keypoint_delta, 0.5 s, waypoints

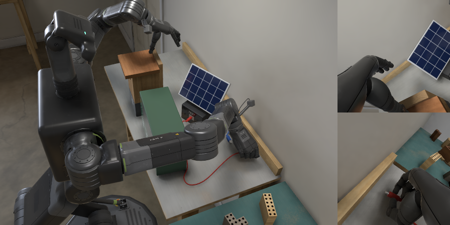R 320 1022 788, 19 98 9, 51 -3 -86, 2, tips 18 34 106, 18 58 108, 7 44 66, -10 41 59, -22 41 53. L -17 733 1107, 4 99 10, -93 7 -36, 96, tips 15 12 123, 21 -106 124, 4 -106 125, -13 -107 122, -28 -104 102. Base. Camera 1049, 0 71 71, 100 0 0

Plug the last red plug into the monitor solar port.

R480454497501500497497500505t500502499i500498499m500500501r500500501l501499501 L499500500 B501500500
